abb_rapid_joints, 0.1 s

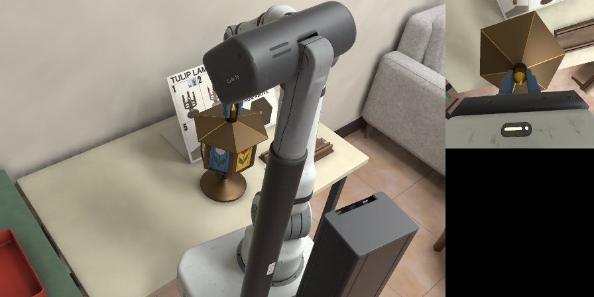R joints 12 2 122 0 55 168, 432 -82 1046, 0 0 -100, 0 -100 0, 25. Torso joints 479. Base. Camera -428 477 1826, 63 -40 -67, -47 -88 8
MoveAbsJ [12.3,2.3,122.2,-0.2,55.3,167.6], vmax, fine, tool0;
g_MoveTo 24.6;
Set_torso [478.7];
Set_base [0.0,0.0,0.0];

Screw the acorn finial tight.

MoveAbsJ [12.2,2.4,122.3,-0.2,55.1,167.3], vmax, fine, tool0;
g_MoveTo 20.7;
